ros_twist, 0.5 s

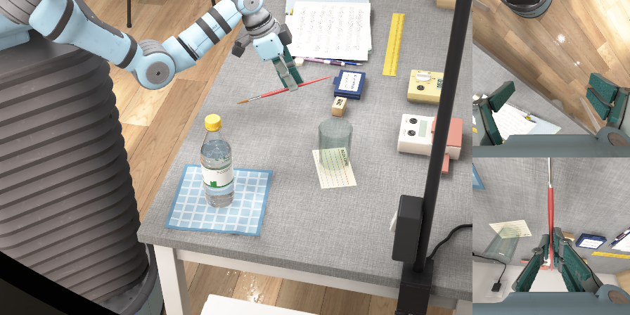R 545 -325 127, 33 -24 -91, 56 83 -2, 6. L 552 212 176, 0 0 -100, 0 100 0, 120. Camera -181 -1460 1081, 34 67 -66, 87 -49 -5

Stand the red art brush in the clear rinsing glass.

right_twist: {linear: {x: 0.004, y: -0.107, z: 0.106}, angular: {x: -0.42, y: -0.57, z: -0.08}}
right_gripper: {position: 0.000}
left_twist: {linear: {x: 0.000, y: 0.000, z: 0.000}, angular: {x: 0.00, y: 0.00, z: 0.00}}
left_gripper: {position: 0.120}
